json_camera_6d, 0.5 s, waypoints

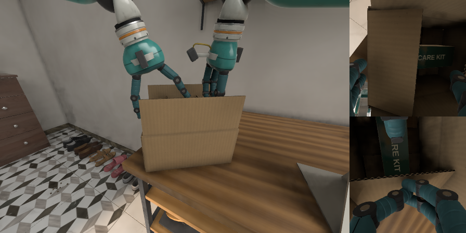R 107 -54 356, -3 78 62, -13 -62 77, 0, tips 0 -1 142, 12 0 144, -12 1 144. L -34 -39 330, 31 78 54, 93 -36 -3, 121, tips 0 70 147, 12 -66 149, -12 -69 148. Base. Head 8 24. Camera 266, 0 -91 -41
{"right": {"position": [0.107, -0.054, 0.356], "rotation": [-0.991, 0.055, -0.123, -0.130, -0.619, 0.774], "gripper": 0.000, "thumb": [0.000, -0.001, 0.142], "index": [0.012, 0.000, 0.144], "middle": [-0.012, 0.001, 0.144]}, "left": {"position": [-0.034, -0.039, 0.330], "rotation": [-0.172, -0.514, 0.841, 0.933, -0.358, -0.028], "gripper": 0.121, "thumb": [0.000, 0.070, 0.147], "index": [0.012, -0.066, 0.149], "middle": [-0.012, -0.069, 0.148]}, "base": [0.000, 0.000, 0.000], "head": [0.139, 0.418]}

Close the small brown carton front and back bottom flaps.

{"right": {"position": [0.096, -0.086, 0.282], "rotation": [-0.991, 0.053, -0.127, -0.121, -0.771, 0.626], "gripper": 0.000, "thumb": [0.000, 0.018, 0.129], "index": [0.012, -0.016, 0.135], "middle": [-0.012, -0.015, 0.135]}, "left": {"position": [-0.013, -0.089, 0.336], "rotation": [-0.133, -0.477, 0.869, 0.981, -0.187, 0.047], "gripper": 0.126, "thumb": [0.000, 0.078, 0.144], "index": [0.012, -0.078, 0.144], "middle": [-0.012, -0.078, 0.144]}, "base": [0.000, 0.000, 0.000], "head": [0.139, 0.417]}
